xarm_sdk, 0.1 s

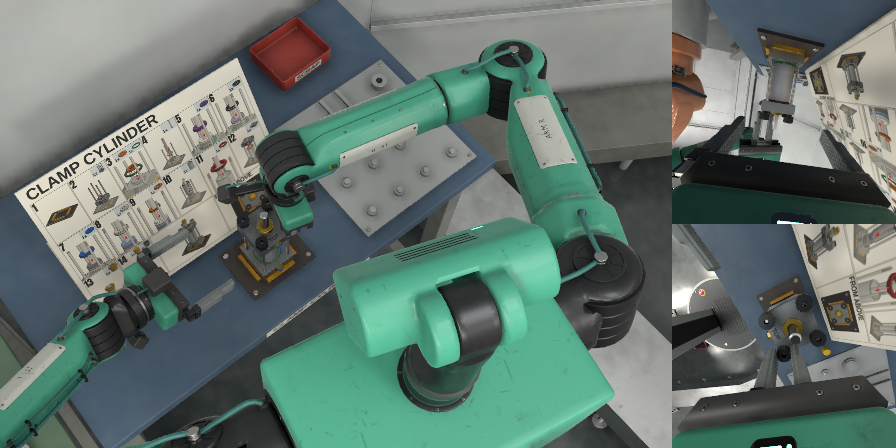R 461 -15 152, 0 1 -100, 100 -6 0, 20. L 463 134 138, 26 -94 -21, 96 26 0, 110. Base. Camera -90 230 1436, 36 -22 -91, -46 -89 4
right.set_servo_cartesian([460.7, -15.1, 151.9, 179.9, -0.4, 86.8])
right.set_gripper_position(153)
left.set_servo_cartesian([463.2, 134.4, 137.9, -179.9, 78.2, 105.3])
left.set_gripper_position(849)
base.move(0.0, 0.0, 0.0)

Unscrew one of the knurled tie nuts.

right.set_servo_cartesian([460.6, -14.9, 152.1, 179.8, -0.3, 109.7])
right.set_gripper_position(92)
left.set_servo_cartesian([463.3, 134.4, 137.9, -179.9, 78.1, 105.3])
base.move(0.0, 0.2, 0.0)
